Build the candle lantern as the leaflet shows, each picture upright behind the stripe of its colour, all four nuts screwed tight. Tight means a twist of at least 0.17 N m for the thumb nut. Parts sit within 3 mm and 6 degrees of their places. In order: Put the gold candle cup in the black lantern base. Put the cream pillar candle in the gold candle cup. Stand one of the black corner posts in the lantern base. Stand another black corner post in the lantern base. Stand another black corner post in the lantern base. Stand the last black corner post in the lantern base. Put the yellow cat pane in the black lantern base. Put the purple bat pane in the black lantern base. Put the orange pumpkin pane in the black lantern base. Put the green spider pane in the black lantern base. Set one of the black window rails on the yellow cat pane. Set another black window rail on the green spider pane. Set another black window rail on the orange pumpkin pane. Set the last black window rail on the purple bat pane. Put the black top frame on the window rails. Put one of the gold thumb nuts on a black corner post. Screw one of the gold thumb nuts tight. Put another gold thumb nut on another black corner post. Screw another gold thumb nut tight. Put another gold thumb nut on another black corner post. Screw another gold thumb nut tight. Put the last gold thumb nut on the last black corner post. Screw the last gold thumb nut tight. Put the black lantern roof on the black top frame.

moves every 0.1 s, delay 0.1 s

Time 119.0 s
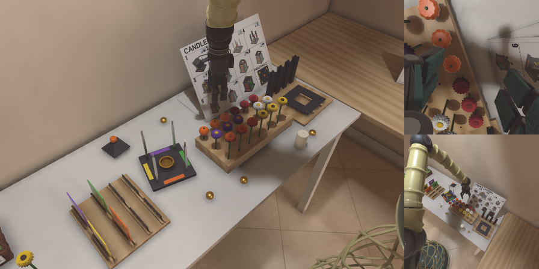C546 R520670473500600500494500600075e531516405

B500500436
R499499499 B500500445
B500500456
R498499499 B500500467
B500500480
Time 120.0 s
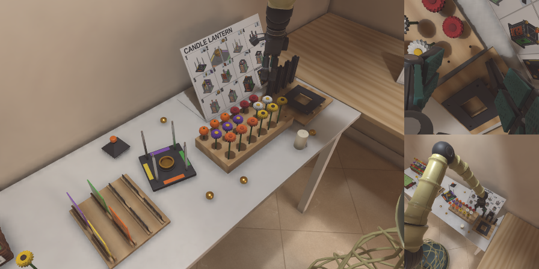C546 R560670495500600500517500599075e552516424

hold
hold
R504499490500504500500
R510498480500509500500
R516498469500513500500e507482496
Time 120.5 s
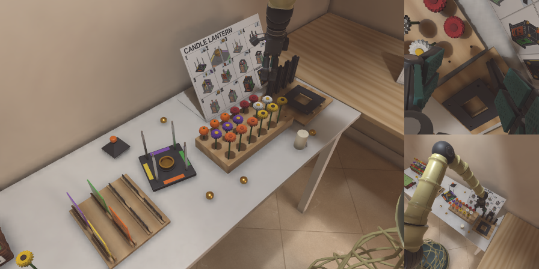C546 R561670493500600500520500598075e552514423

R519499462500516500500e513477501
R521499460500517500500e512478499
R521500459500517500500e509482496
R520500458499517500500
R519501458499517500500
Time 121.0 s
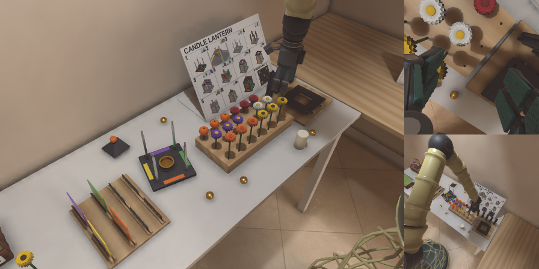C546 R572670472500600501548500587075e559502422

R521506459499517499500e509491506
R522512460499517499500e501502504
R520519462500516500500e490514500
R518523464500515500500e481524494
R515522470500512500500e476528488
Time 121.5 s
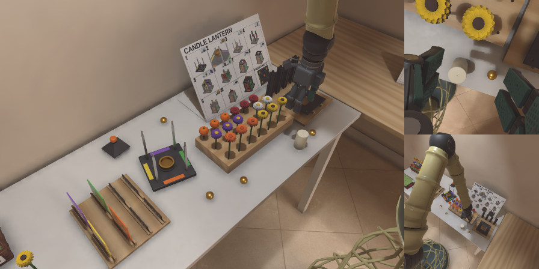C546 R583676450500600500574500568075e557505423

R511520478500509500500
R507513488500506500500
R503505496
hold
hold
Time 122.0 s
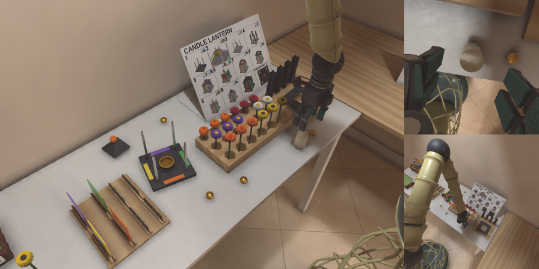C546 R587683443500600500581500558075e550513419

hold
hold
R500512500500500500487e498512507
R500526500e498523517
R500533501
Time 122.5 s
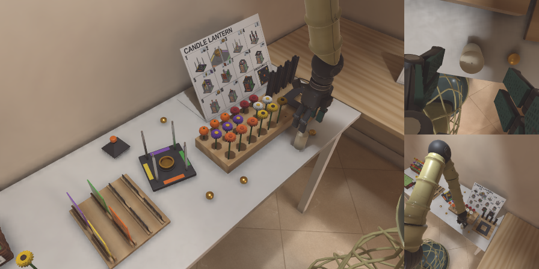C546 R587689442500600500581500558062e550518422

R500533501
R499529500
R499523499
R500513500e498514504
R501504501500500500500e501502504
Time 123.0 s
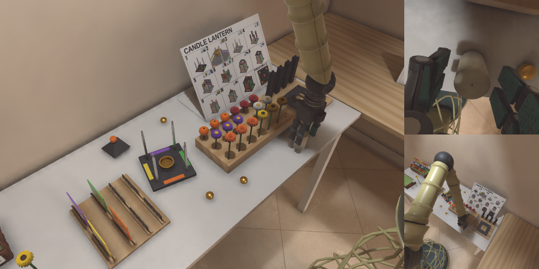C546 R587702443500600500581500558062e545534424

hold
R500499499500500500466
hold
hold
hold
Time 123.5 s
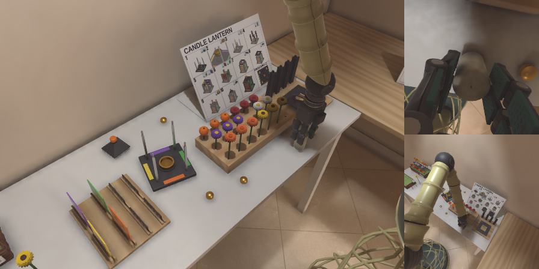C546 R587702443500600500581500558038e545534424

hold
hold
hold
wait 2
R501500500
hold
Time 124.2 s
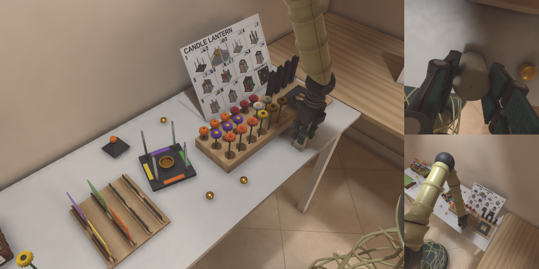C546 R587702443500600500581500558037e545534424

hold
hold
R500485501
R499469501
R499462501
R499466500e519460504
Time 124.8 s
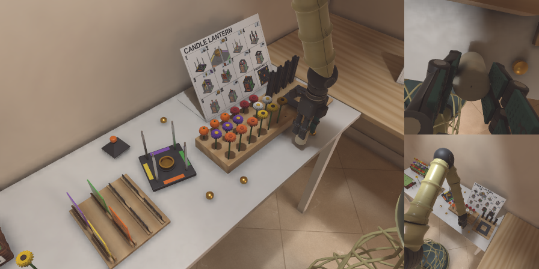C546 R587692443500600500581500558037e548522423

R500480500e515474506
R499494500
hold
hold
R492489498
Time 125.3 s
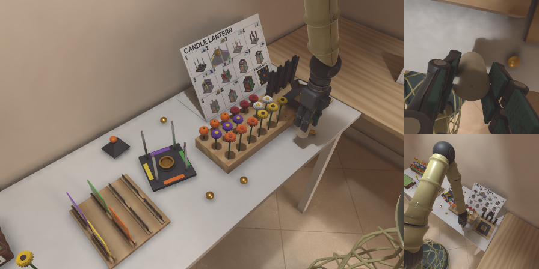C546 R587687444500600500581500558037e552515425

R483478496
R474468495
R469463494e546449518
R466461493e561450532
R465463492
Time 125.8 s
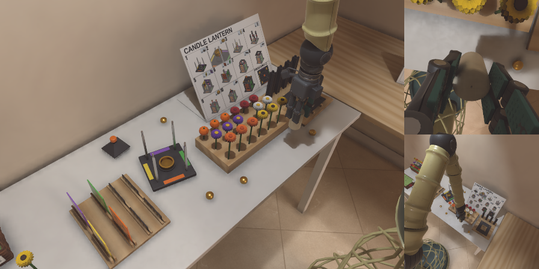C546 R573670440501600501581499558037e570493429

R461467492
R456472492e550488536
R452480491e526499522
R449487489e507506511
R447494488e493511505
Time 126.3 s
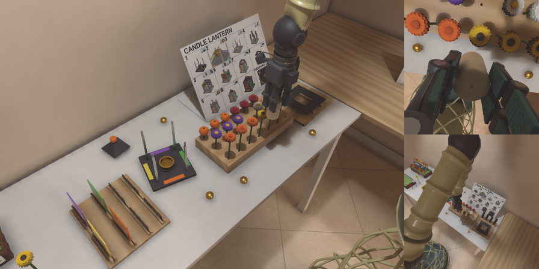C546 R549657435501600500581499558037e590487444

R447498488e485515502
R447500489e481517500
R448501490e480517498
R449501489e479517496
R449500488e479518496
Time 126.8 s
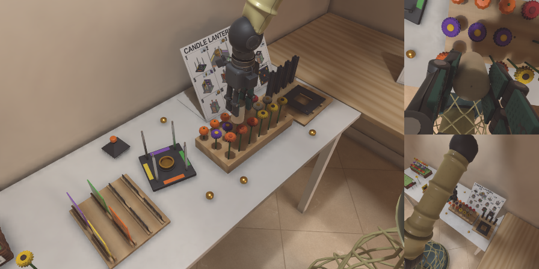C546 R520657429501600500581499558037e580496444

R449500489e478518494
R448500489e477519492
R447501489e476521491
R447501489e475523490
R448501489e476523490
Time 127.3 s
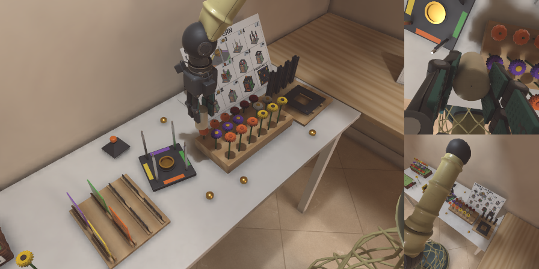C546 R491657423501600500581499558037e567508440

R450503490e476524489
R451508490e475528487
R455514490e475531487
R472524494e480529490
R491533498e486526495
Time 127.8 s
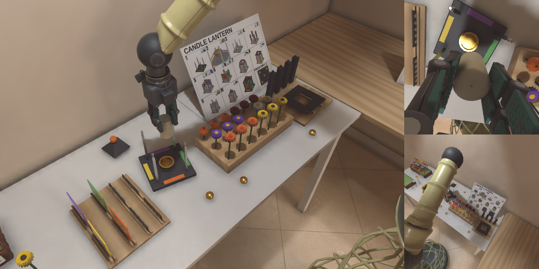C546 R468663418501600500581499558037e554524434

R501538500e489525498
R502539500e490525498
R501540499e490528498
R500540499e490529497
R500534500e492525497
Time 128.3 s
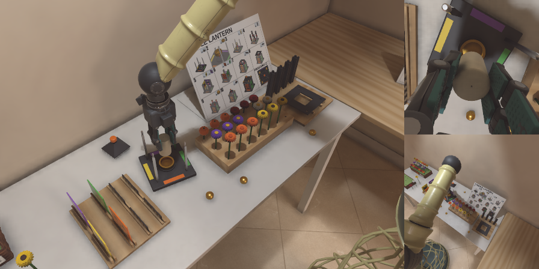C546 R467685417501600500581500559037e548540433

R500527501e495520498
R501516500
R500507500
R500503500
R500503500
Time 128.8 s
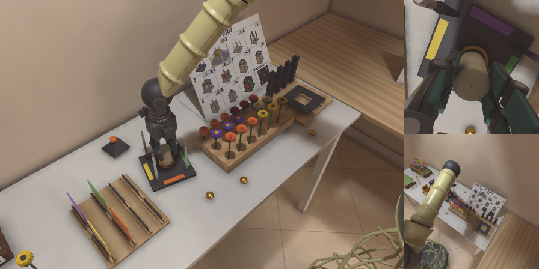C546 R467693418500600500581500558037e547546432

R500502500
hold
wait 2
R501500501
R501501502
R500504501
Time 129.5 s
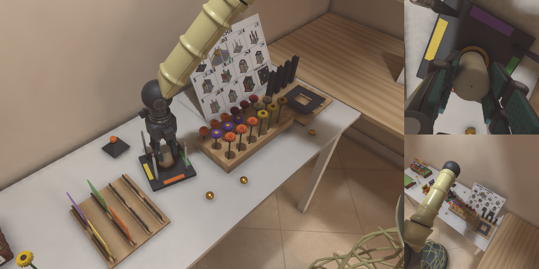C546 R468694418500600500581500558037e547547433

R500505500
R500504499
hold
hold
hold
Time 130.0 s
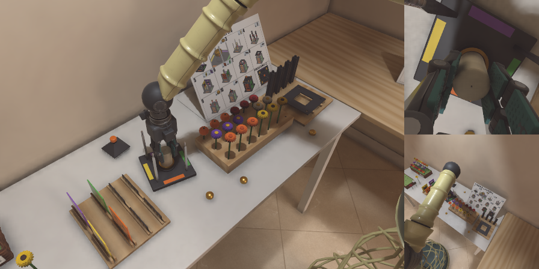C546 R467696418500600500581500558037e546549432

R500503500
R500505500500499500516
R500504500
R500501500
hold
hold
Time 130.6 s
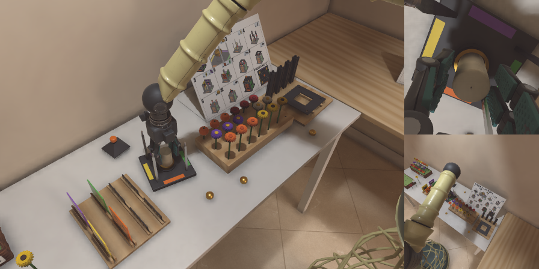C546 R467698418500600500581500559054e546550433

hold
R500486500
R500471500e505474500
R500456500e507464500
R501450500500500500492e511462503
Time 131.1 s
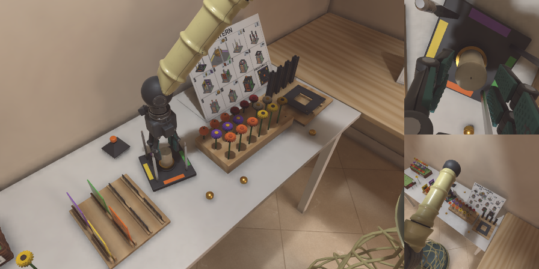C546 R468687418500600500581500559054e548541433

R506452506e515464508
R514462513e520467513
R527478524500499500500e524474520
R538491533500498500500e528480526
R543498537499498499500e529487529
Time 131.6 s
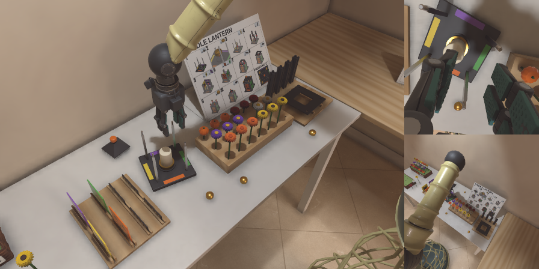C546 R478670428499600501580500560046e559524441

R544499538499498499500e530488528
R543499538
R543499536500498499500
R544499536e532490524
R543499536500498500500e532490522
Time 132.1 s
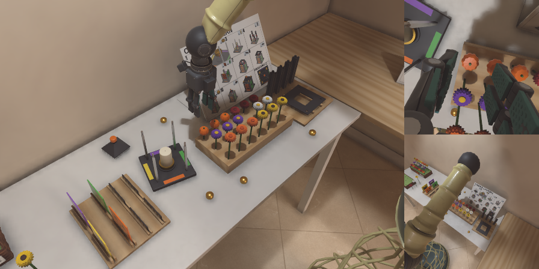C546 R502670448500600500578501563046e577518456

R542499536e533493523
R540500538500498499500e535496523
R541500539e535498522
R541501537500498499500e537499522
R540500535501498500500e537499520
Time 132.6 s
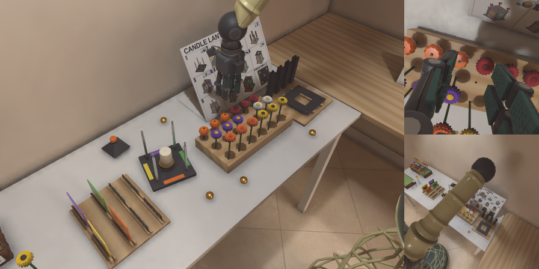C546 R524670469500600499575501566046e597515469

R541500536501498500500e538499519
R541499536500498500500e539500518
R542500536500498499500e541501517
R542500537e542503516
R543500538500498499500e543504515
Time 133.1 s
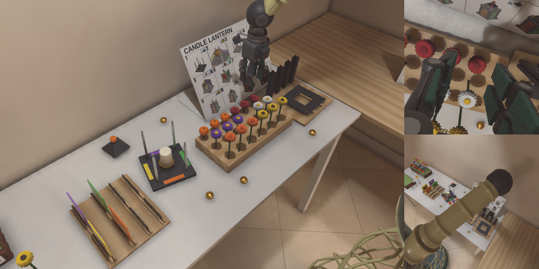C546 R547670490500600500573500568046e619516479

R543500536500498500500e543504513
R542500534e542504511
R535499530501499500500e535505509
R525499523501498499500e525505506
R513500513500499499500e512503503
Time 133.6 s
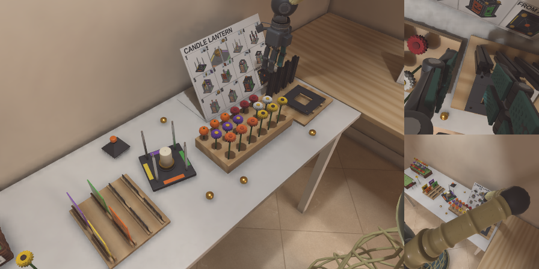C546 R567670508500600500571500571046e640519486

Re502500500
hold
hold
hold
hold
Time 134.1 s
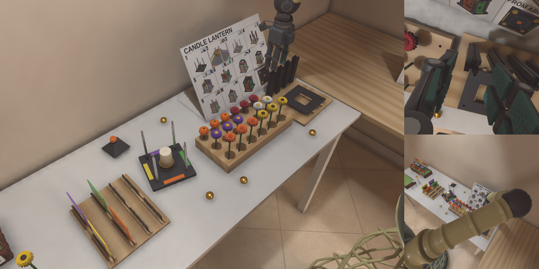C546 R568670509500600500571500571046e641519486

R499511500500500500491
R499522500
R499527500
R499526501
R501523500e488514503
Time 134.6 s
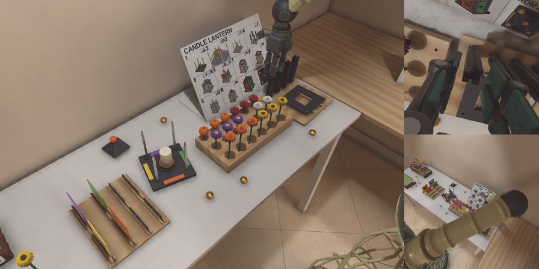C546 R568681509500600499571500571037e637527488

R501519499
R500511499
hold
hold
R500499499501499500464
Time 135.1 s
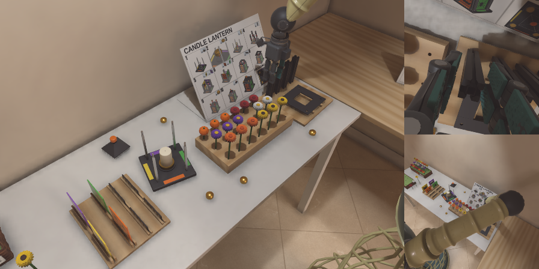C546 R568686509500600500571500571037e634530488

hold
R499499499500500500500
hold
hold
hold
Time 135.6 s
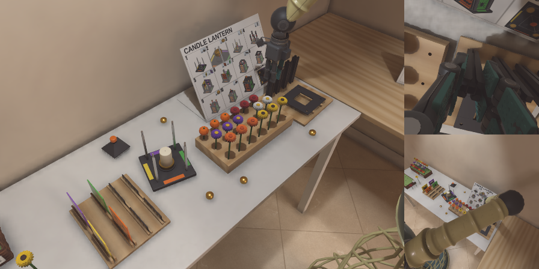C546 R568686509500600500570500571021e633530488

hold
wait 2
R500499499
hold
hold
R500490499
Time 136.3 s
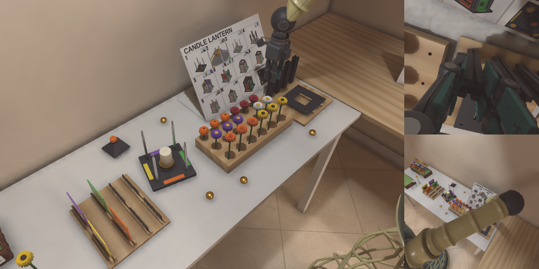C546 R568686509500600500570500571021e634530488

R500482500
R500476500
R500474499e511484496
R500475499e509483495
R500479500e508487496
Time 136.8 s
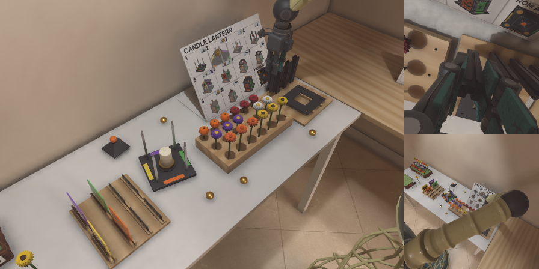C546 R568674509500600500570500571021e639522486

R500487499
hold
hold
R499500500
hold
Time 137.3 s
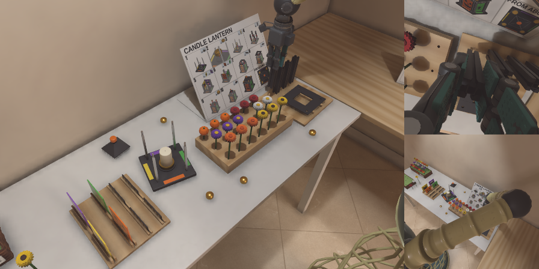C546 R568671509500600500570500571021e640520486

hold
R491493490500501500500
R481486480500502500500
R471480472500502500500e476481489
R464478466500503500500
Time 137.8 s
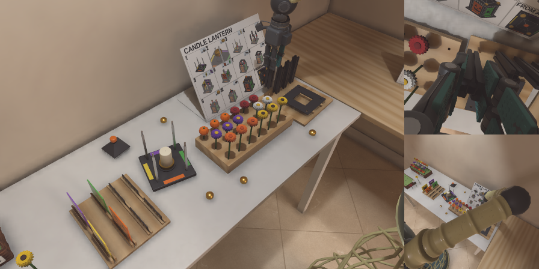C546 R561666502500600500572500570021e635515483

R461480463500503500500
R462485461500503500500e465485484
R462487460500503500500e462486482
R462488460500503500500e464488481
R461489460499504500500e464491481
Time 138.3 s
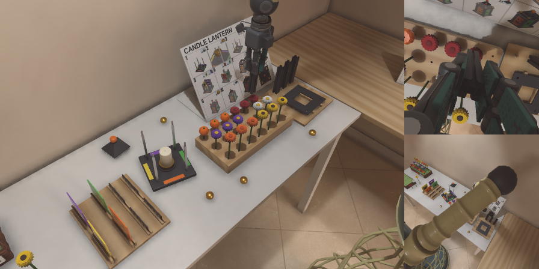C546 R540658481500600501576500565021e615506473

R462490462499504500500e466492481
R462490463500503500500e467494481
R462492463500503500500e467495480
R462492461500503501500e466495478
R462492459500503501500e467496478
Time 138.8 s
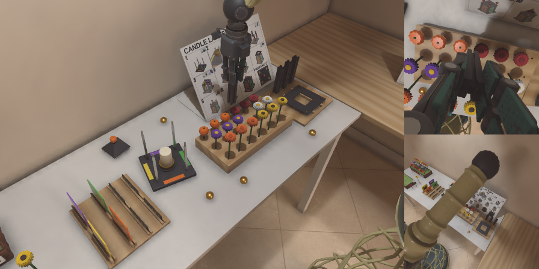C546 R519653460500600500580500560021e596503461

R462491460500504500500e469497477
R463490461499504500500e470498476
R463490462499503500500e472498476
R462490463500503501500e472500476
R462492463500503501500e472502476
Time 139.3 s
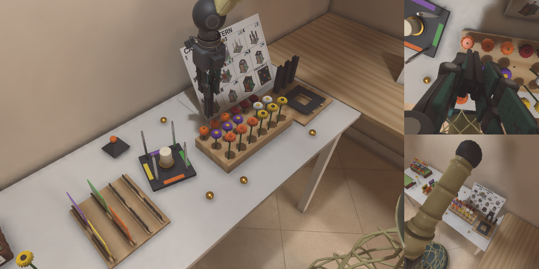C546 R499648438500600500584500554021e579502448

R462492463500503500500e472503475
R462492463500504500500e473504475
R462492463500504501500e474505474
R463492463500503501500e475505474
R464492462500503500500e475506473
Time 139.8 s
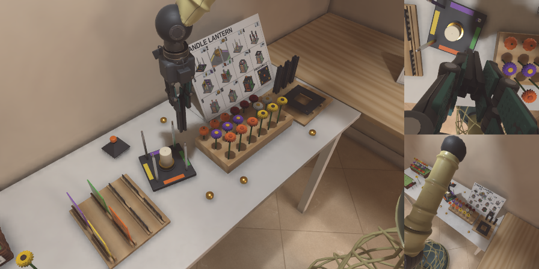C546 R478644418500600500587500549021e565504433

R462494461500504501500e474509472
R462499463500503501500e474514472
R471509472500502500500
R483515484e486520494
R493513494e495516506
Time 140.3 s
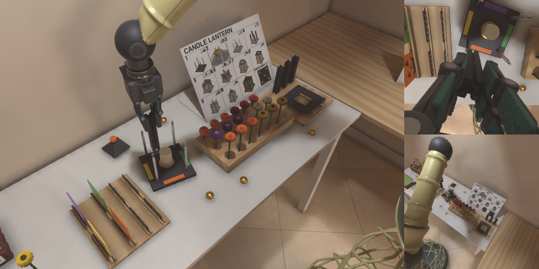C546 R461646401501600500590499544021e552512422

R499507500e500509508
R501503501e501504506
R500502499
hold
hold
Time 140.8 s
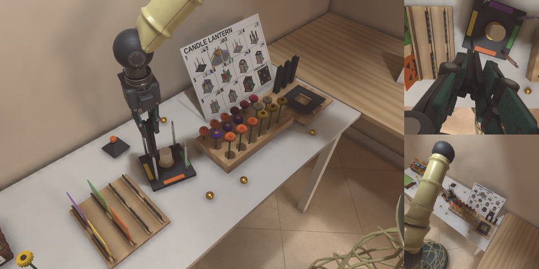C546 R461648400500600500590500545021e552515424

hold
R501499501
hold
hold
hold
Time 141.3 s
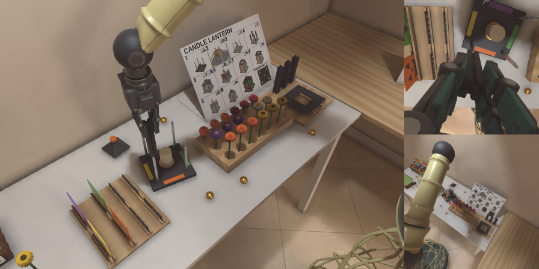C546 R461648401500600500590500545021e552515424

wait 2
R500501500500501501500
R500503500
R500505500500501500500
R499506500
R499504500
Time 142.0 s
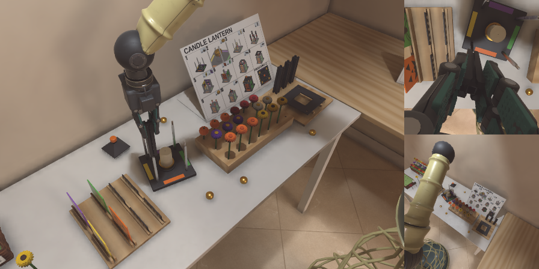C546 R461650401500600500590500543021e551517424

hold
hold
R501512499
R501525499
R501536499e490521497
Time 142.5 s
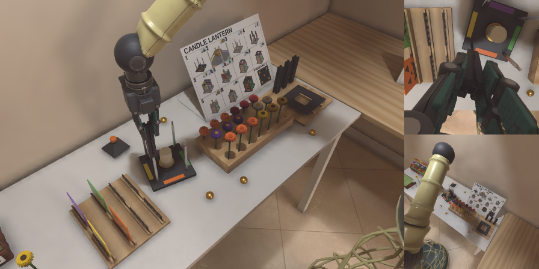C546 R461654401500600500590500543021e550520424

R501540499e488526497
R500541498500499500500e488529497
R500539498e489530498
R500538498e491529499
R501535498e492527499
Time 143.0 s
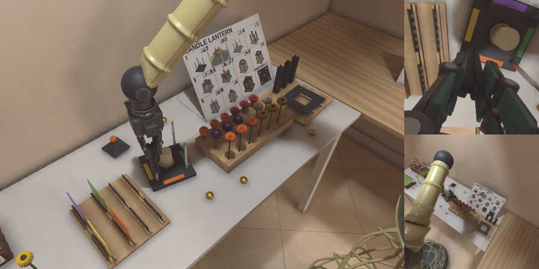C546 R461676401500600501590500544021e544535422

R501526498e495519499
R501515498499500500515e497511499
R501505498e499503499
Re500501500
hold
